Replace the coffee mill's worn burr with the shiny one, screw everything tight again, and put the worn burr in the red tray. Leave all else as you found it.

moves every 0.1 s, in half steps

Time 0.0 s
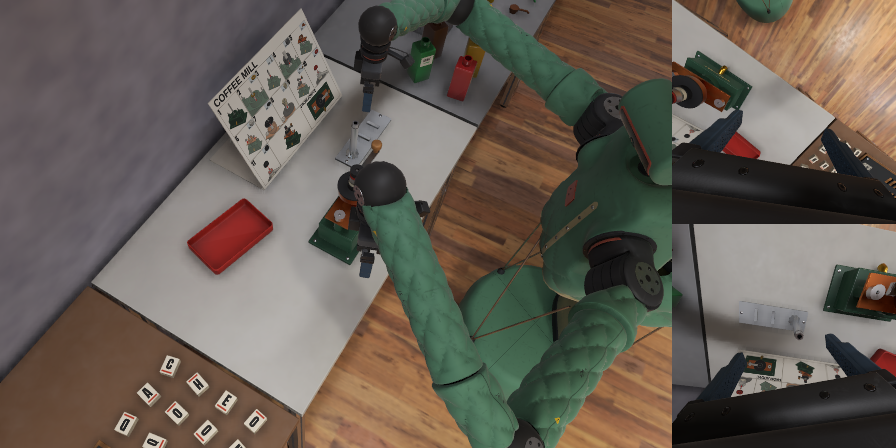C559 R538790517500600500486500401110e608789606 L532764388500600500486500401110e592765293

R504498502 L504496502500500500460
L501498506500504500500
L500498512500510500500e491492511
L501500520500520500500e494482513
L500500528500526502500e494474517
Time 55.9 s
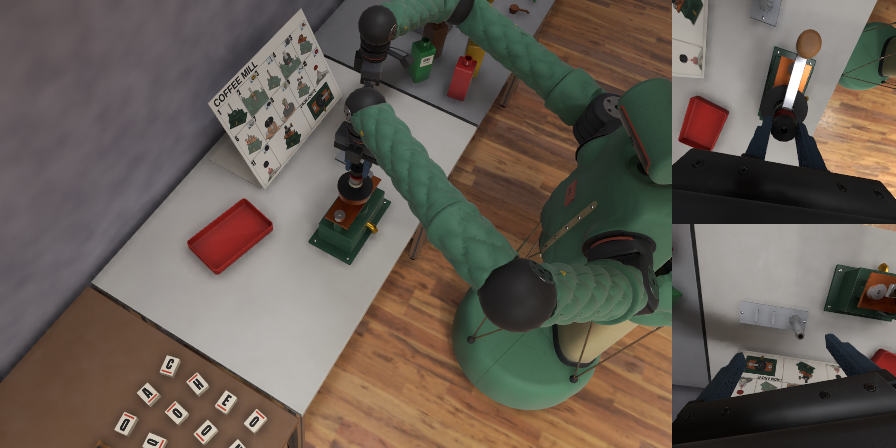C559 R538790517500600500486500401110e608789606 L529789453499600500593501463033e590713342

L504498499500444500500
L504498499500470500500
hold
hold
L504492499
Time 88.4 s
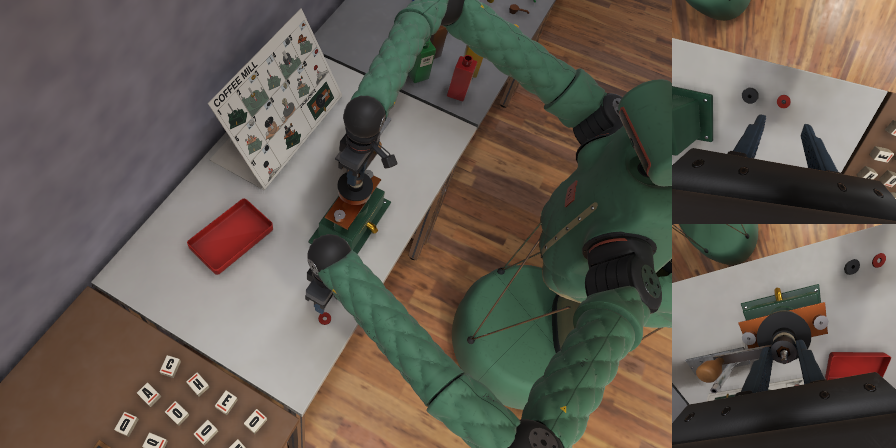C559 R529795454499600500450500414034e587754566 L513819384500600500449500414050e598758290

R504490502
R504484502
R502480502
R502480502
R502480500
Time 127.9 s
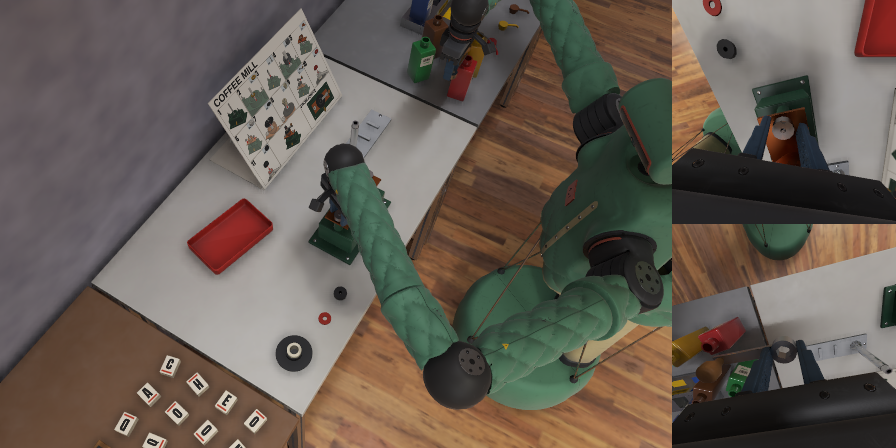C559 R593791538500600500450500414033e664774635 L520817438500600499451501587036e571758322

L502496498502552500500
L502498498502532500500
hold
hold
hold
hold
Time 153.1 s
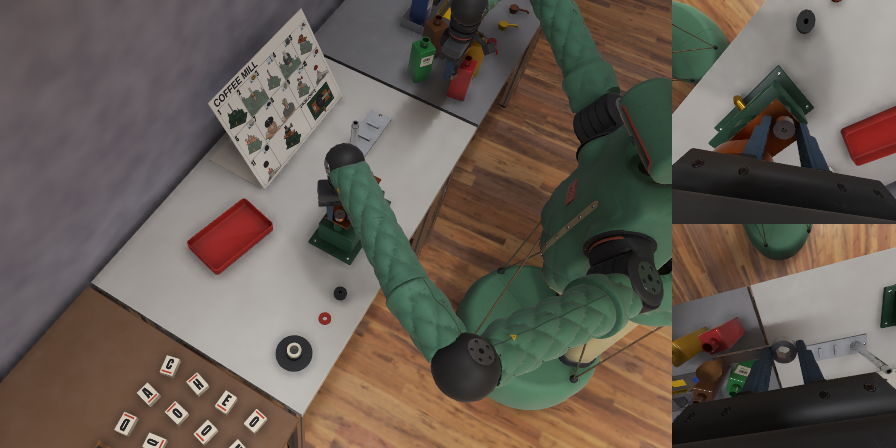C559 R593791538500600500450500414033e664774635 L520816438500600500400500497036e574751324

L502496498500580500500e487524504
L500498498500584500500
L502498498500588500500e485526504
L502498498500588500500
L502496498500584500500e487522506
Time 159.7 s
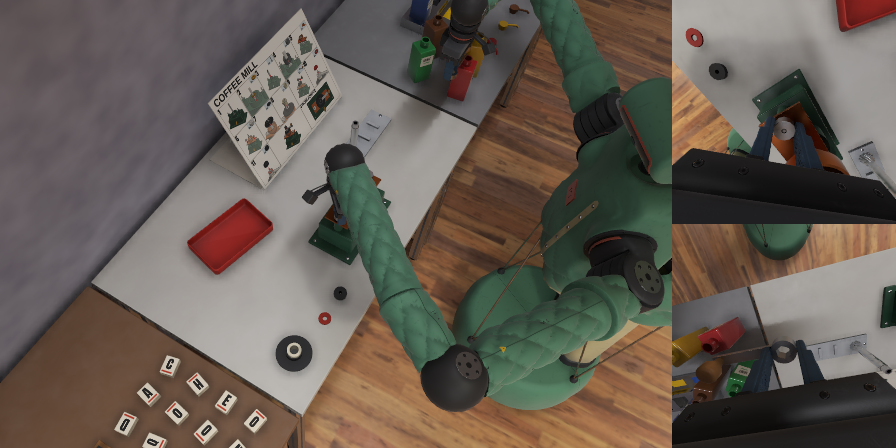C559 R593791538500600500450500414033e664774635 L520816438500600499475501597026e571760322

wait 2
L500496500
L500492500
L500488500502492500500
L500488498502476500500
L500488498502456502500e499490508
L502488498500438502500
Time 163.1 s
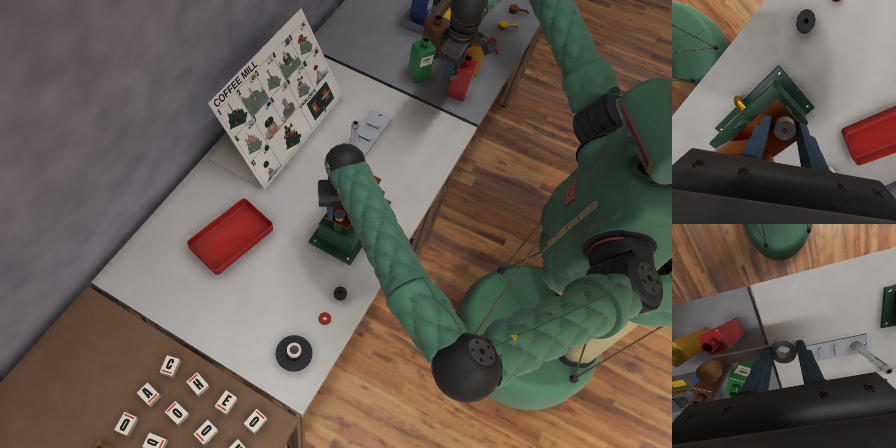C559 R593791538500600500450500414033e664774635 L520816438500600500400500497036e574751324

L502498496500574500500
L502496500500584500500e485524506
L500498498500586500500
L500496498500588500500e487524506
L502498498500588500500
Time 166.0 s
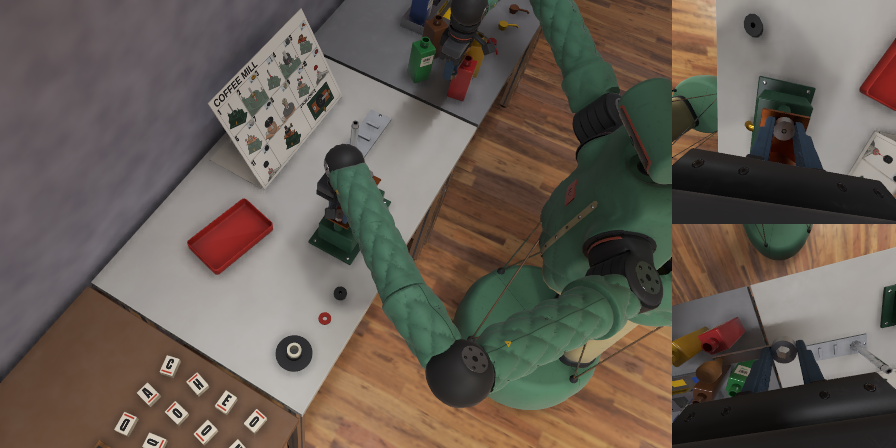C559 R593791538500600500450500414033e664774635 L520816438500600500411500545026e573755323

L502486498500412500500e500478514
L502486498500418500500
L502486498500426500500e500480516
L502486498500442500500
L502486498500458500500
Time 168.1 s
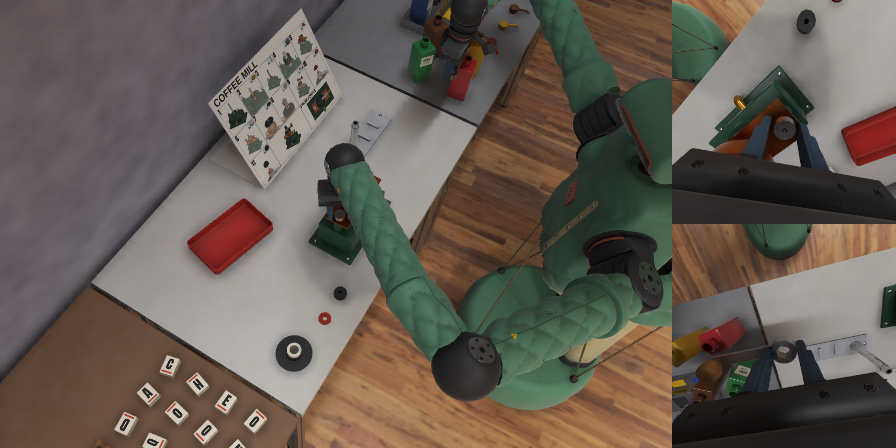C559 R593791538500600500450500414033e664774635 L520816438500600500400500497036e574751324

L502498496500580500500
L502496498502586500500e488526502
L502498498500588500500
L502496498500590500500e487526506
L502498500500586500500
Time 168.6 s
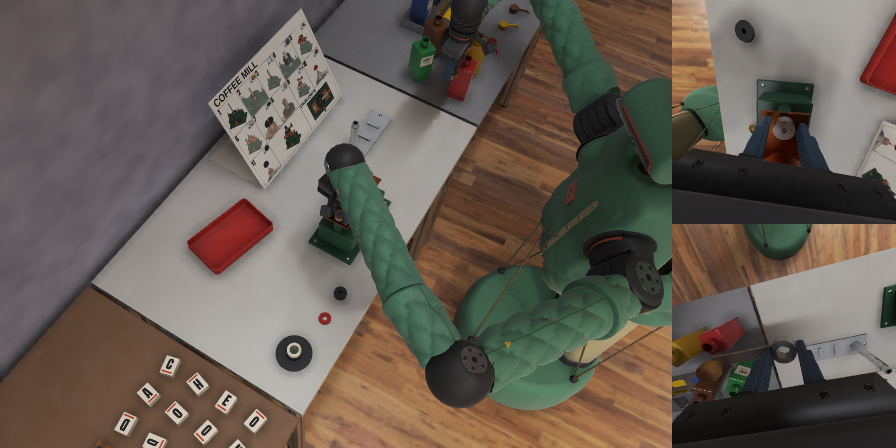C559 R593791538500600500450500414033e664774635 L520816438500600500427501569036e572756323

L500498498500580500500e487522504
L502498498500566500500
L502496498502550500500
L502498496500532500500
hold
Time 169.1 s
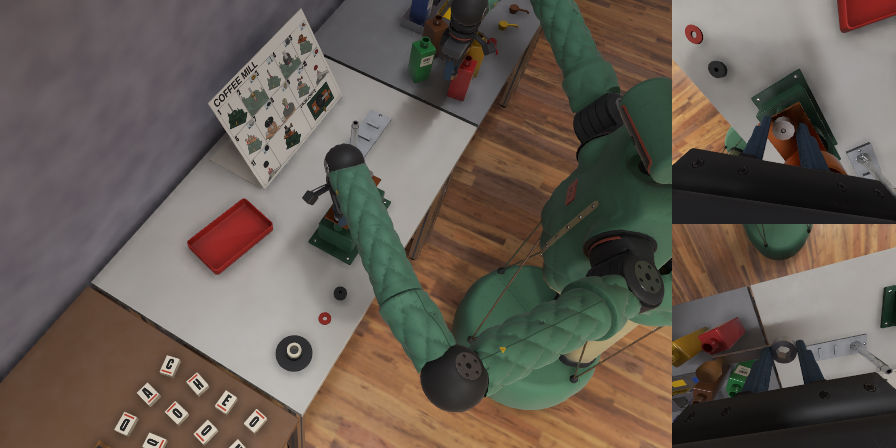C559 R593791538500600500450500414033e664774635 L520816438500600500474501597036e571761322

L502496498
hold
L502498498502500500464
hold
hold
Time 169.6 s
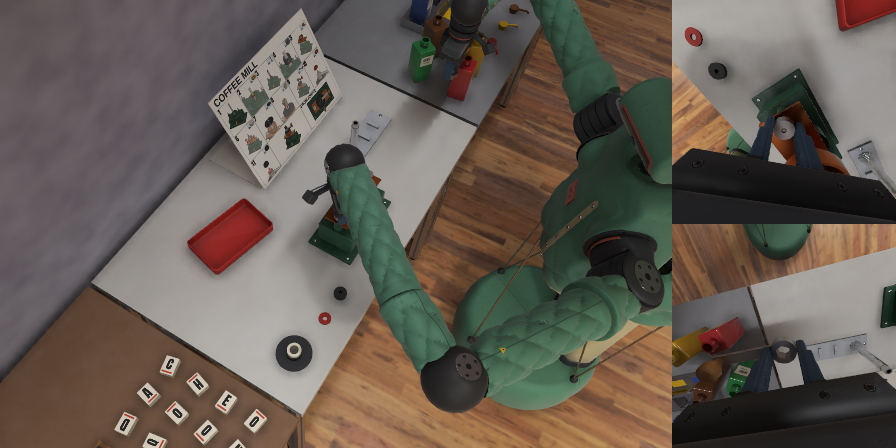C559 R593791538500600500450500414033e664774635 L520816438500600500475500597027e571761322

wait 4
L500494498
L500488498500498500500
L500488498500484502500e497492510
L500488500500466502500
L500488500500446500500e498486512
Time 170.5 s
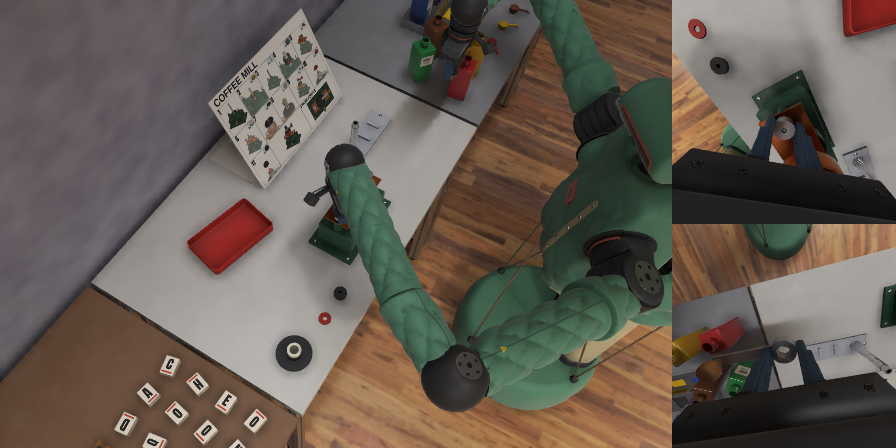C559 R593791538500600500450500414033e664773635 L520816438500600500463500593026e571759322

L500488500500432500500
L500488498500420502500e500482512
L500488498500414502500
L500488498500410500500e502476514
L502488498500410500500
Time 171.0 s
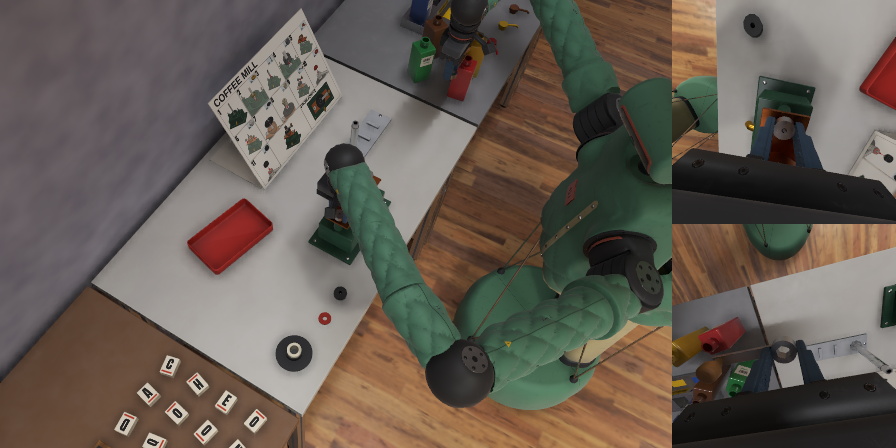C559 R593791538500600500450500414033e664774635 L520816438500600500415501553026e573754323

L502488498500412502500e502478514
L502488498500422500500
L502488498500432500500e500482514
L502488498500446502500
L502488498500468500500
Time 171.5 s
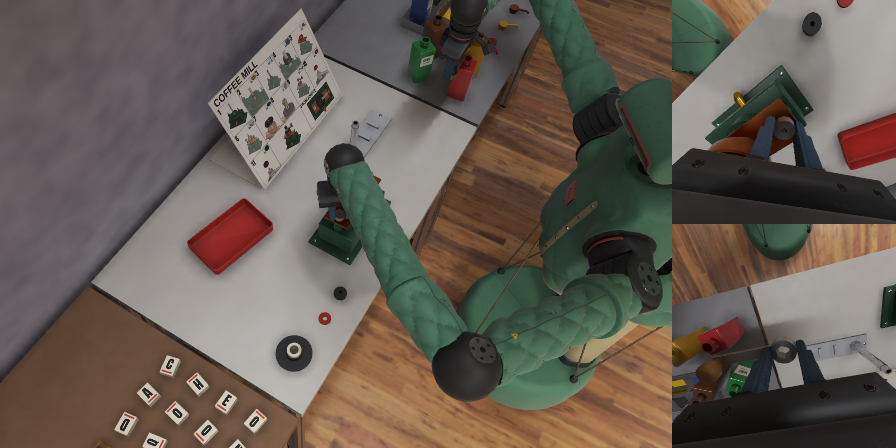C559 R593791538500600500450500414033e664774635 L520816438500600500402500480026e575749324

L502488498500488500500
hold
hold
L502488498500500500515
L502488498500500500510
hold
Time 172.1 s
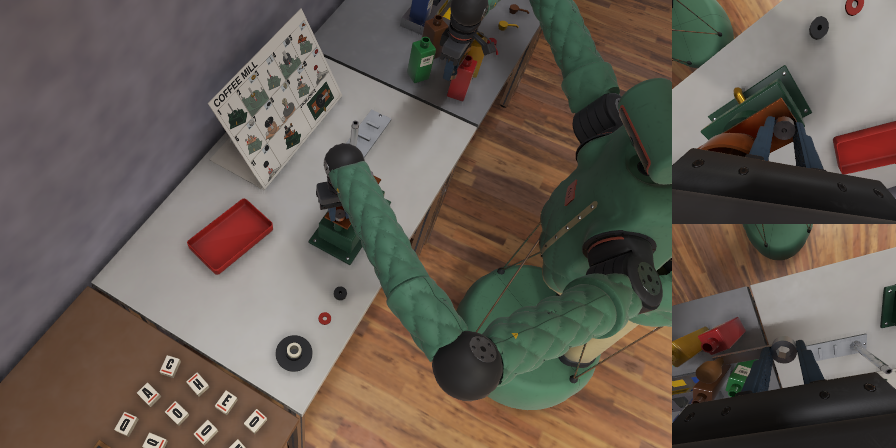C559 R593791538500600500450500414033e664774635 L520816438500600500403500474037e575749324

hold
hold
hold
L502502496
L502504496
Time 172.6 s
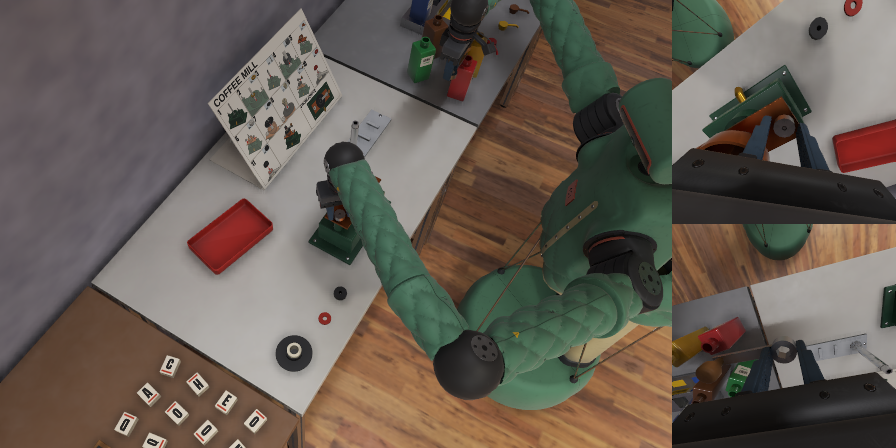C559 R593792538500600500450500414033e664774635 L520815438500600500403500474036e575749324

L502504496500508500500
L502502498500524500500
L502500498500544500500e489514507
L502500498500560500500
L502498498500572500500e488522502
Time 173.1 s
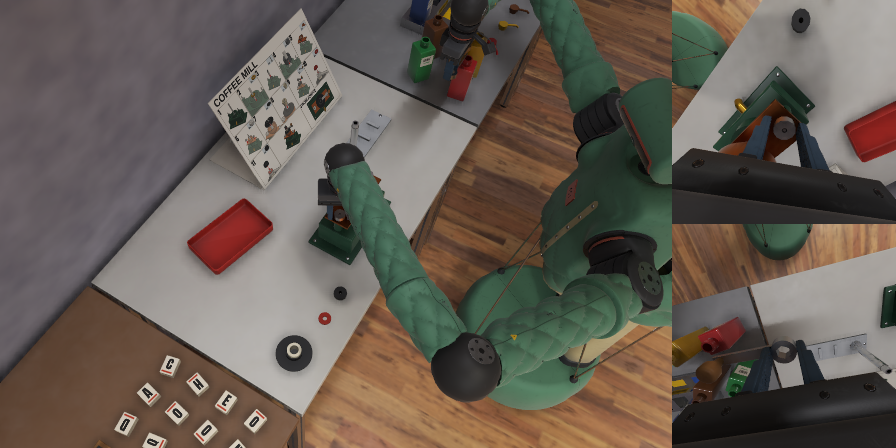C559 R593791538500600500450500414033e664774635 L520816438500600500400500498036e574751324

L500498498502582500500
L500496498500590500500e486526502
L502498496500588500500
L502496498500588502500e487524504
L502498498500584500500
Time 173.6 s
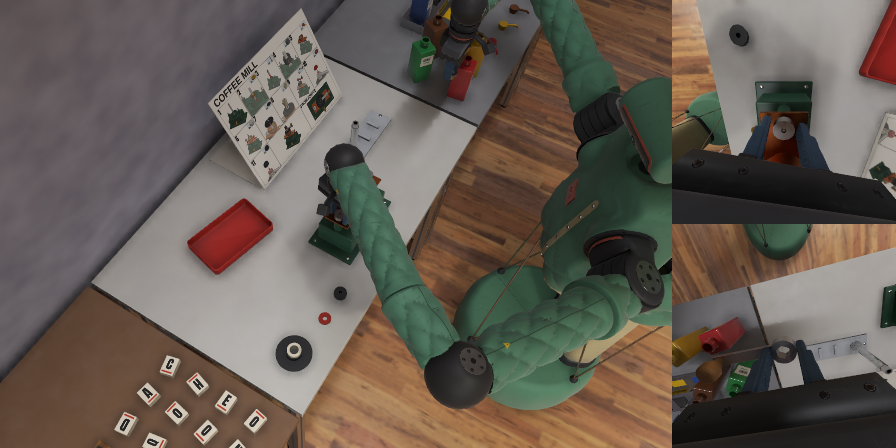C559 R593791538500600500450500414033e664773635 L520816438500600500433500575036e572757322

L502496498500572500500e489520507
L502498498500558500500
L502498498500542500500
L502498498502520500500
hold
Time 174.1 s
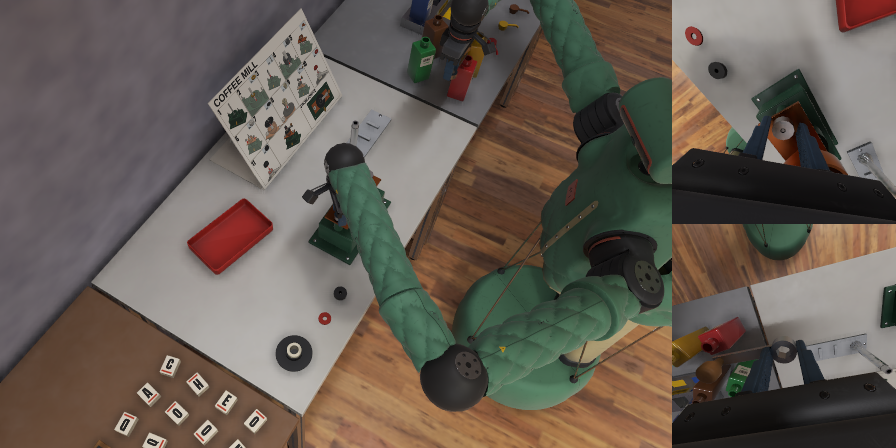C559 R593791538500600500450500414033e664774635 L520816438500600500474500597036e571761322

L502498496500500500500
hold
L500496498500500500464
hold
hold
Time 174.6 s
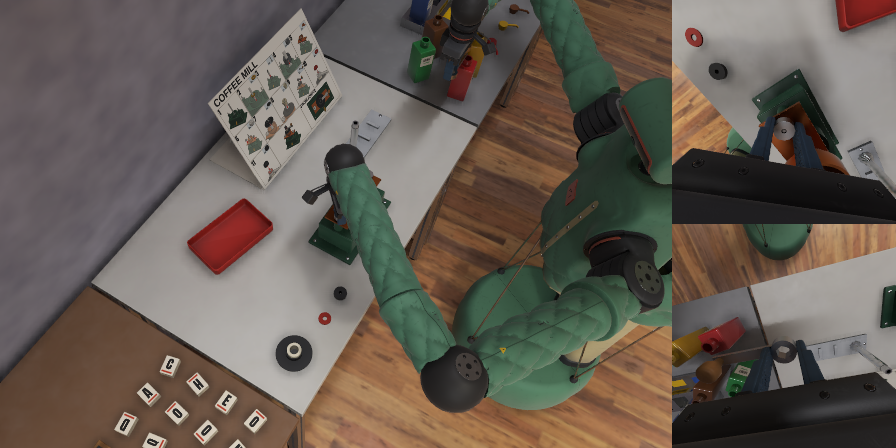C559 R593791538500600500450500414033e664774635 L520816438500600500475500597026e571761322

hold
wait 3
L502490500
L502488498500492500500e497494508
L502488500500476502500
L502488500500458502500
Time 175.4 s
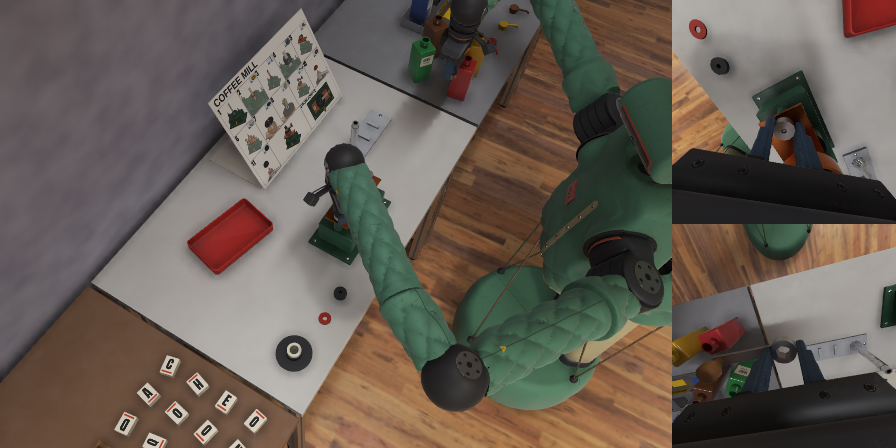C559 R593791538500600500450500414033e664774635 L520816438500600499467501594026e571759322

L502488500502440500500e499488510
L502488500502424500500
L502488498500416500500e500480512
L502488498500412500500
L502488500500410502500e502480514
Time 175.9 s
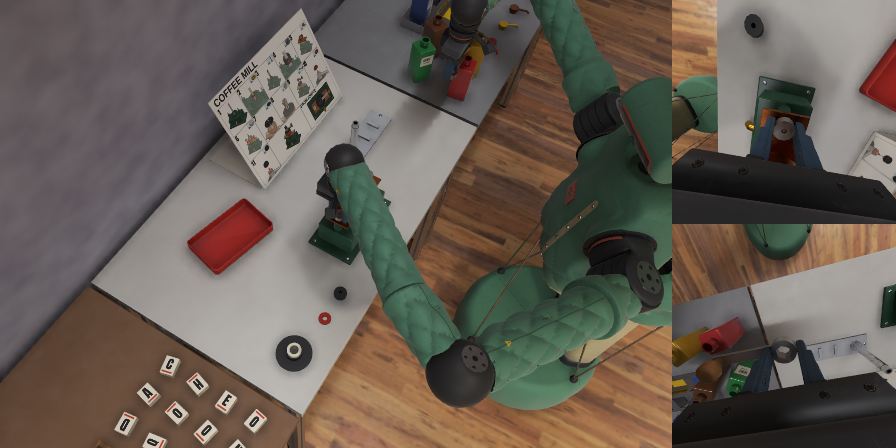C559 R593791538500600500450500414033e665773635 L520816438500600500411501545026e572755323

L502488500500412502500
L502488500500416500500e502478514
L502488498500426500500
L502488498500442502500
L502488498500458500500e498490512
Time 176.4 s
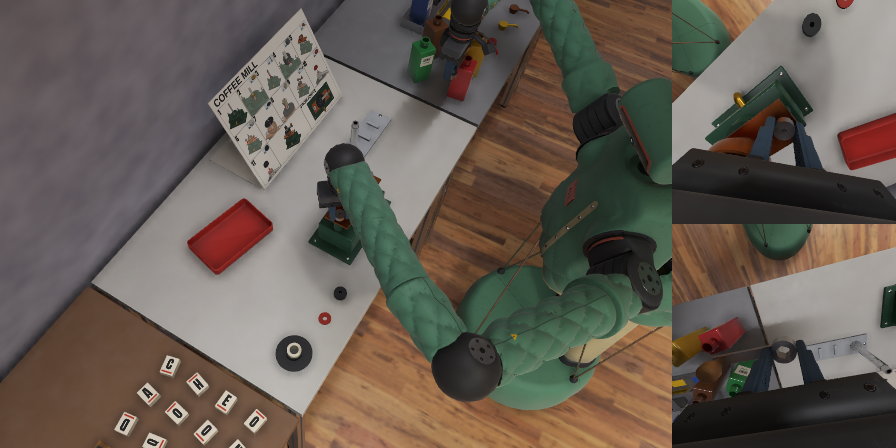C559 R593791538500600500450500414033e664774635 L520816438500600500402500480026e574750324

hold
L502488498500494500500
hold
hold
L502488498500502500515
L502488498500502500510
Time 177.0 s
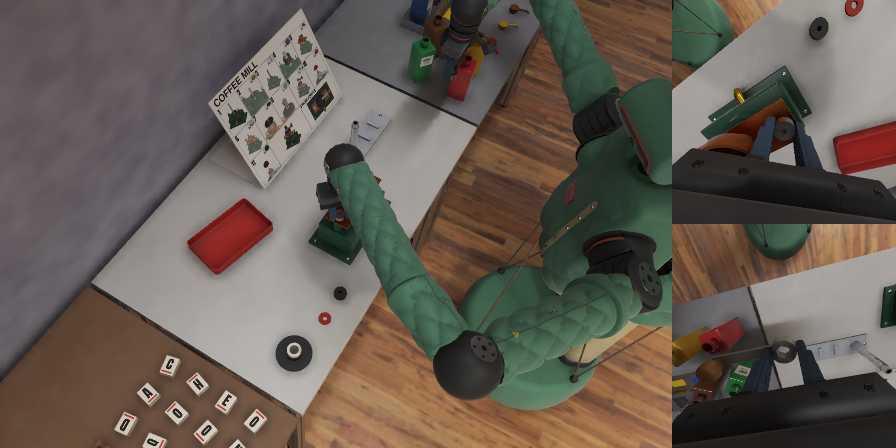C559 R593791538500600500450500414033e664774635 L520816438501600500403500474026e575748324

hold
L502496498500500500500
hold
hold
L502502498
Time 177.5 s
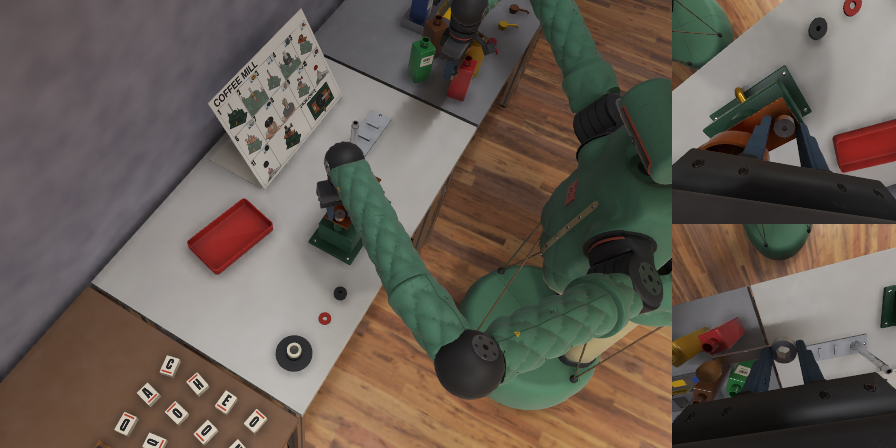C559 R593791538500600500450500414033e664774635 L520815438500600500403500475036e575748324

L502504498
L502504496500506500500
L502502496500524500500
L502498498500544500500e489516505
L502498498500560500500
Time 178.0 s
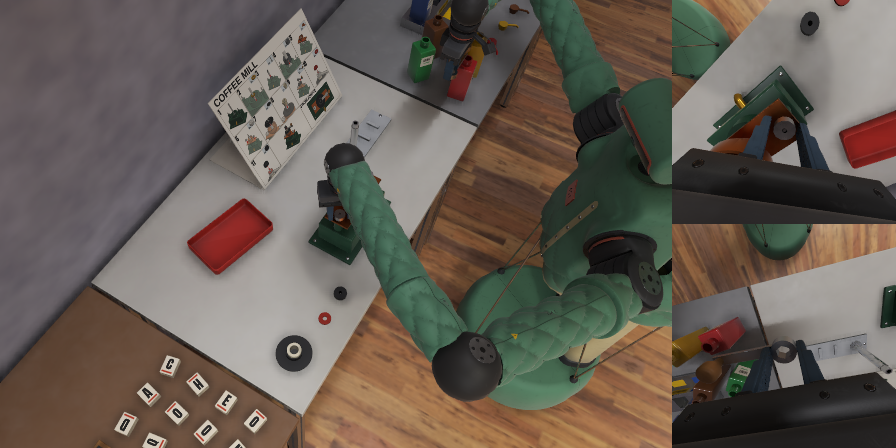C559 R593791538500600500450500414033e664774635 L520816438500600500400500492036e574750324

L502498498500574500500e486524502
L502498498502584500500
L500496498502588500500e488526502
L502498496500590500500
L502496498500588502500e487524506
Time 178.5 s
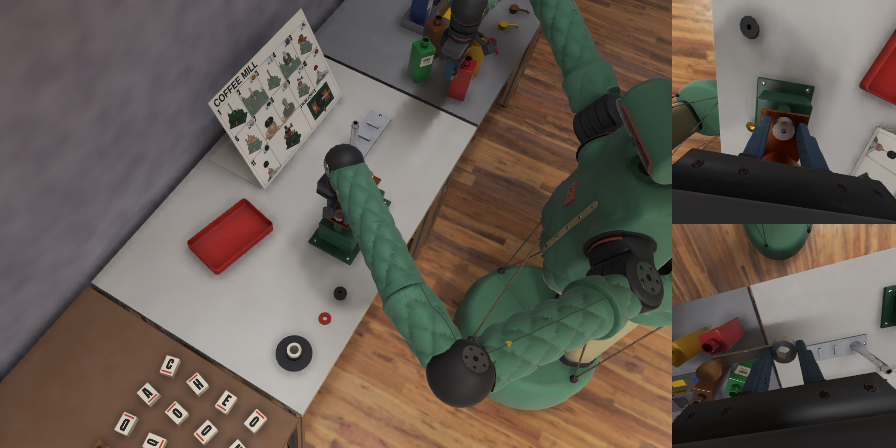C559 R593791538500600500450500414033e664774635 L520816438500600500422500563036e572756323

L502498500500582500500
L502498498500572500500e487520506
L500498498500558500500
L502496496500544500500
L502498496500520500500
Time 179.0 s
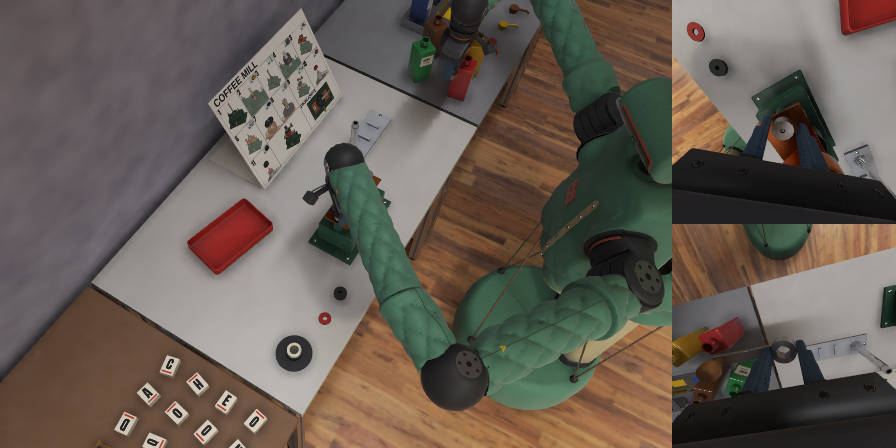C559 R593791538500600500450500414033e664773635 L520816438500600499470501595036e571760322

hold
hold
L502498498500500500464
hold
hold
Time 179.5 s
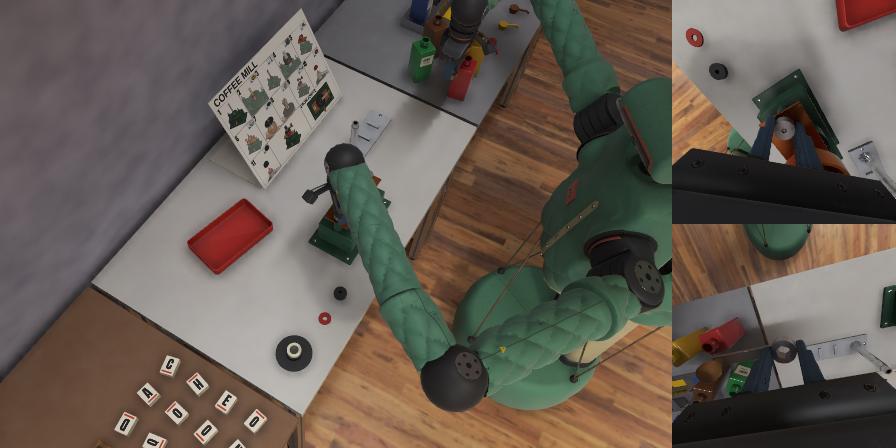C559 R593791538500600500450500414033e664773635 L520816438500600499475501597026e571760322

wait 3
L500496500
L500490500
L500488500502492502500
L500488500502476502500e499492508
L500488500502456500500
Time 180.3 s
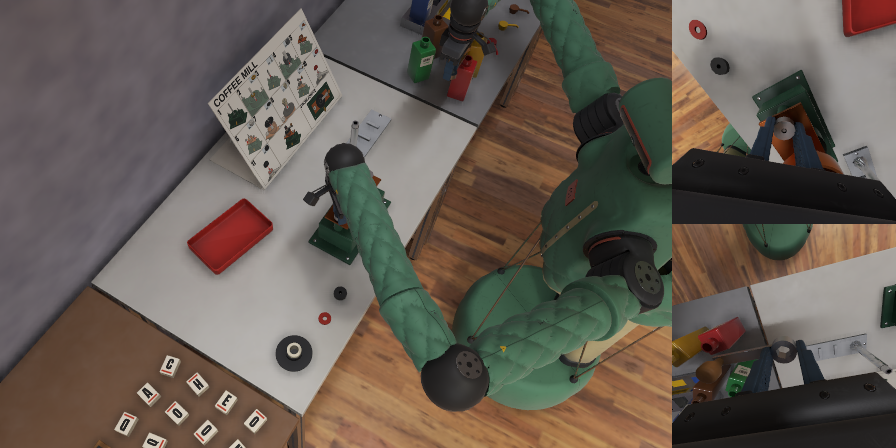C559 R593791538500600500450500414033e664774635 L520816438500600499464501593026e571759322

L500488500502438502500e501486510
L500488500502424502500
L502486500500416502500e500480512
L502488498500410502500
L502488498502408502500e502476512
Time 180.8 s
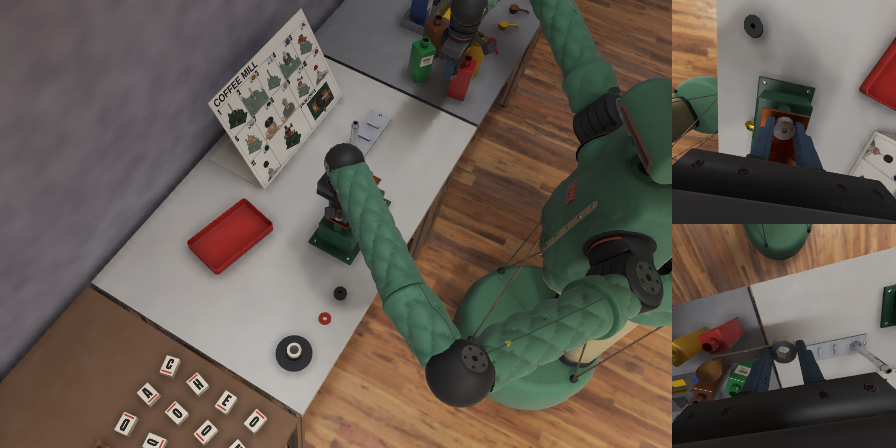C559 R593791538500600500450500414033e664774635 L520816438500600500410501545026e572755323

L502488498502410500500
L502488498500418500500e500480514
L502488498500428500500
L502488498502442500500e500486512
L502488498500458500500
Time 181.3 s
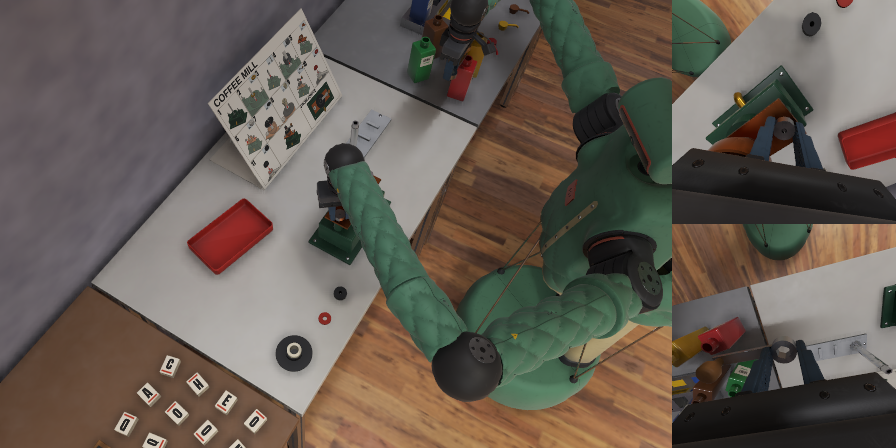C559 R593791538500600500450500414033e664774635 L520816438500600500402500480026e574749324

L502488498500478500500
hold
hold
L502488498500500500515
L502488498500500500510
hold
